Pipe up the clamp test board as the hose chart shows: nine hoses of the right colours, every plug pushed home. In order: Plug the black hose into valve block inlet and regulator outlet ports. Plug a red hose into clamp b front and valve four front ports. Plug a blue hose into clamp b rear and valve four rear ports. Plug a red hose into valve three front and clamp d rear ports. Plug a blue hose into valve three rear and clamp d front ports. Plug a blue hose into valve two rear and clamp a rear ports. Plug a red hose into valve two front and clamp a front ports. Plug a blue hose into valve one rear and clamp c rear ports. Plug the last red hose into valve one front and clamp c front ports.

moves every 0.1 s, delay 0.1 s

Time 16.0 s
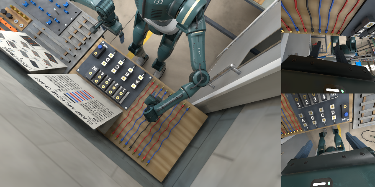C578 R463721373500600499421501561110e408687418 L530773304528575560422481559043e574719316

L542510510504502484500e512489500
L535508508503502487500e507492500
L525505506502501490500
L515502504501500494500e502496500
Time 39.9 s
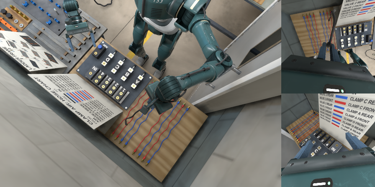C578 R422733357522550416403500474110e397706478 L513692278480597489453501588014e578675319

R494509509505494502500 L492499518498513505500
R495508509505494502500 L491499518498513505500
R495508508505494501500 L489500519499513505500
R495510507505495501500 L488500519500513506500
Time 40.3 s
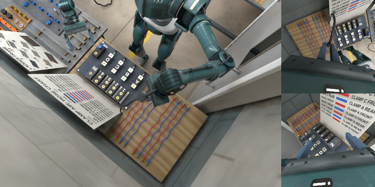C578 R420737360528557423406499466110e397706479 L509691285472595491471500596014e582677319

R496511507504494501497 L489500519500513506500
R497510507504494502500 L489500520499512506500
R497510506504494502495 L487502522499512506500
R497510504505494502500 L486503522500512506500e503503500
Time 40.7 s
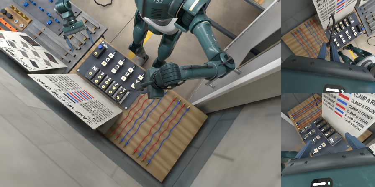C578 R418742363533562429409500458102e397707479 L503692294462593496489500599014e584680319

R497510503505494502494 L485503522501513506500
R498510502504494502500 L485502522501512506500
R499511502504494502491 L484501523500512506500
R500511501504495502500 L481500524500511506500
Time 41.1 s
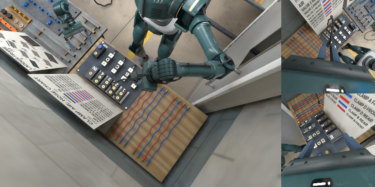C578 R417746365537567436414500450091e397708477 L496693303455589504508500600014e584681318

R501512500504494502489 L478500526501510505500
R500512499504494502500 L476503526501510505500
R500512499503494502489 L476505525501509505500e489501498
R501511498503494502500 L477505526501508505500
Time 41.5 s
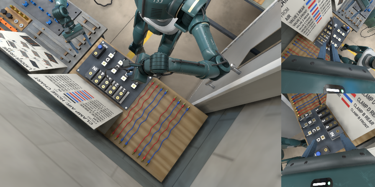C578 R417751365540572443418500442072e396709473 L486694313449585512523500597014e580683317

R502510498503495502492 L478503527501507504500
R501509498503495502500 L479502526501506504500
R500509498503496502495e499498490 L481501525501505503500
R500507498502496502500 L484501520501504503500
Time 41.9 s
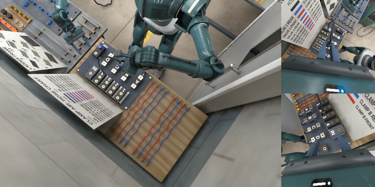C578 R418756364542575450423501436055e396711469 L476695324446582518532501595014e574683316

R501506499502497502497 L485502516501503502500
R501506499502498501500 L488502513500503502500
R500504499501498500500 L491500510
R500503499 L494500507500501501500
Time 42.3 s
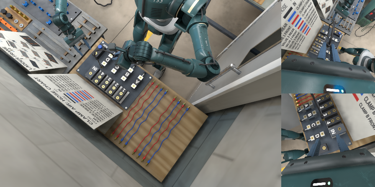C578 R418758364543578454426501433051e395711466 L470696331445581521537502593014e570683315

R501502499500499501500 L496500504501501501500
hold
R501500500500500500503
L500500500
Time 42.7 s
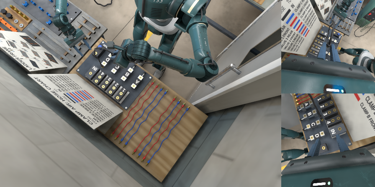C578 R418759364543578454427500432051e395711465 L469696332444580522538501593014e568683315

R500500500500500500496
hold
hold
hold
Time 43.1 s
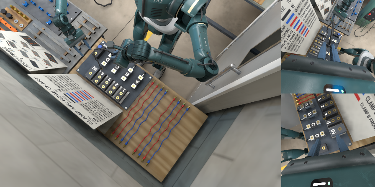C578 R419759364543578454427501432050e395711465 L469696332444580522538501593014e568683315

hold
hold
hold
hold
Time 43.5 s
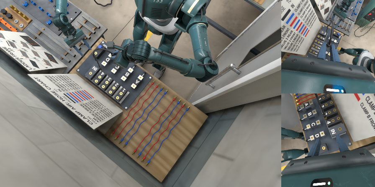C578 R419759364543578454427501432050e395711465 L469696332444580522538501593014e568683315

hold
hold
hold
hold
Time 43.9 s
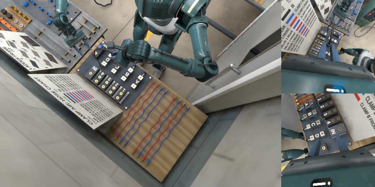C578 R419759364543578454427501432050e395711465 L469696332444580522538501593014e568683315

hold
hold
hold
hold
R502502499500500500503
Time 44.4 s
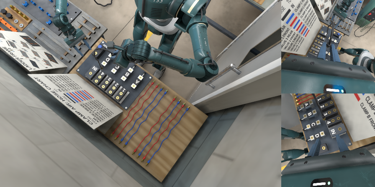C578 R419759364543578454427501432050e395711465 L469696332444580522538501593014e568683315

R505505496500500500495
R509509492501500499500
R513512489501500499493
R517516486
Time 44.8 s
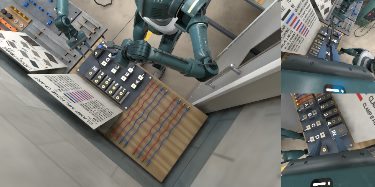C578 R422762361544578455427502432041e396713461 L469696332444580522538501593014e568683315

R519518485500500499496
R519519483
R517517483500500499496e501506480
R519513481
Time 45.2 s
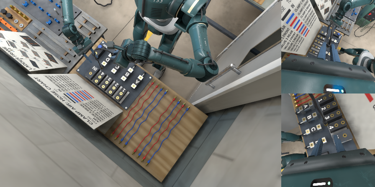C578 R429769355545577455427503432033e396716456 L469696332444580522538501593014e568683315

R520507479
R519503480
R516501482500500500497
R511500487500500500507
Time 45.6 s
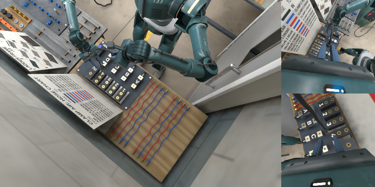C578 R438772346545577455427503432030e398718444 L469696332444580522538501593014e568684315

R506500492
R503500497
hold
R500500500
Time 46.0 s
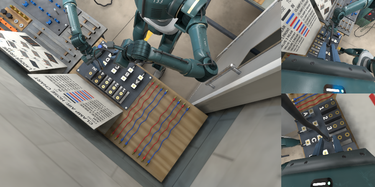C578 R440772344545577455427503432030e399719442 L469696332444580522538501593014e568684315

hold
hold
hold
hold
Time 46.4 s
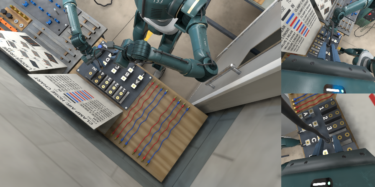C578 R440772344545577455427503432030e399719442 L469696332444580522538501593014e568684315

hold
hold
hold
hold
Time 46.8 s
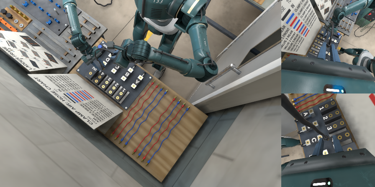C578 R440772344545577455427503432030e399719442 L469696332444580522538501593014e568684315

hold
hold
hold
hold
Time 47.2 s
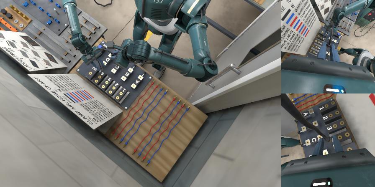C578 R440772344545577455427503432030e399719442 L469696332444580522538501593014e568684315

hold
hold
hold
hold
